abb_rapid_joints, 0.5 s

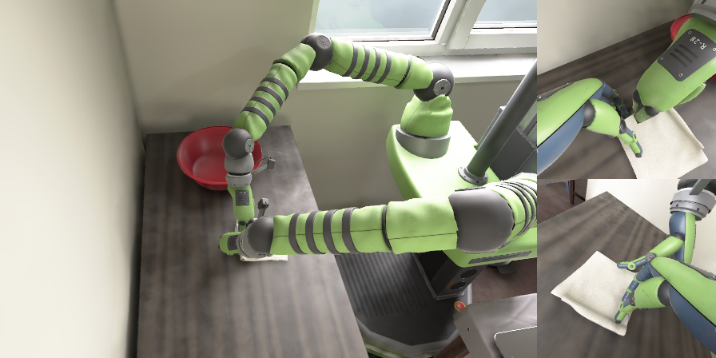R joints 5 71 44 70 -41 48 -47, 693 69 828, 0 -8 -100, 7 99 -8, 8, tips 15 23 147, 15 58 144, 6 33 82. L joints 17 51 23 85 -22 33 4, 692 139 836, -38 -31 -87, -91 28 29, 36, tips 16 -4 146, 15 -78 144, 7 -33 82. Torso joints 433. Camera 802 678 1703, -18 -66 -73, -98 18 7
T_ROB_R: MoveAbsJ [5.3,70.9,43.5,70.5,-40.9,47.5,-47.2], vmax, fine, tool0;
T_ROB_R: g_MoveTo 7.5;
T_ROB_R: Set_thumb [15.5,23.3,146.7];
T_ROB_R: Set_index [15.4,58.5,143.9];
T_ROB_R: Set_middle [6.3,33.1,81.5];
T_ROB_L: MoveAbsJ [16.8,51.1,23.4,85.5,-21.7,33.0,4.4], vmax, fine, tool0;
T_ROB_L: g_MoveTo 36.5;
T_ROB_L: Set_thumb [16.1,-3.8,145.8];
T_ROB_L: Set_index [15.1,-77.7,143.7];
T_ROB_L: Set_middle [6.6,-32.9,82.0];
Set_torso [432.5];

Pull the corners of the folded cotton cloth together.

T_ROB_R: MoveAbsJ [5.9,67.4,40.4,75.4,-41.7,42.2,-39.6], vmax, fine, tool0;
T_ROB_R: g_MoveTo 9.6;
T_ROB_R: Set_thumb [13.8,21.7,146.6];
T_ROB_R: Set_index [14.4,58.9,143.8];
T_ROB_R: Set_middle [6.5,33.4,81.1];
T_ROB_L: MoveAbsJ [16.6,51.2,23.3,85.3,-21.7,33.4,4.5], vmax, fine, tool0;
T_ROB_L: g_MoveTo 38.7;
T_ROB_L: Set_thumb [15.5,-3.0,144.9];
T_ROB_L: Set_index [15.1,-81.7,144.7];
T_ROB_L: Set_middle [6.9,-33.1,81.4];
